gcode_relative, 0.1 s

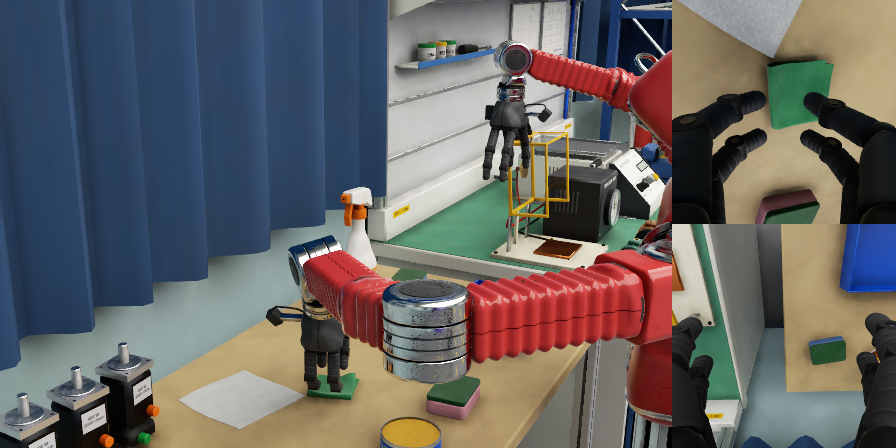R 495 -397 1127, 0 0 -100, 0 100 0, 126, tips 18 -74 147, 18 74 147, -18 74 147, -18 -74 147. L 551 253 902, 13 -35 -93, 31 -87 38, 30, tips 18 23 147, 18 -23 146, -18 -23 146, -18 23 147. Camera -95 1300 1517, 50 -82 -28, -86 -52 0

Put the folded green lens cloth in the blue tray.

T2 G91 G1 X-0.3 Y-5.9 Z11.4 A4.0 B1.4 C0.5 S29.7
